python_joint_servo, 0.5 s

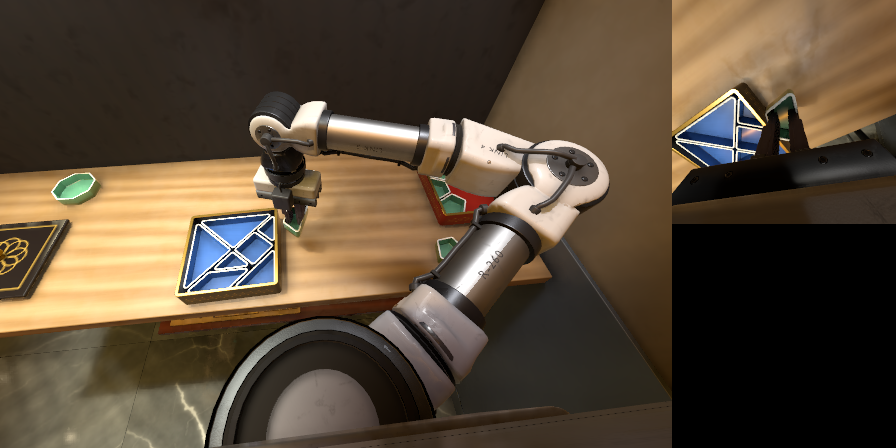R joints 59 98 -82 130 -79 91 89, 601 41 87, 0 0 -100, -30 -95 0, 13. Torso joints 604. Base. Head -6 54. Camera 243 -7 546, 59 -6 -81, -10 -99 0
arm.servo_j([1.037, 1.703, -1.433, 2.267, -1.382, 1.586, 1.550])
arm.gripper.move(0.013)
torso.move(0.604)
base.move(0.000, 0.000, 0.000)
head.move(-0.104, 0.942)

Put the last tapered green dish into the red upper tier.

arm.servo_j([1.336, 1.679, -1.438, 2.216, -1.405, 1.606, 1.548])
arm.gripper.move(0.016)
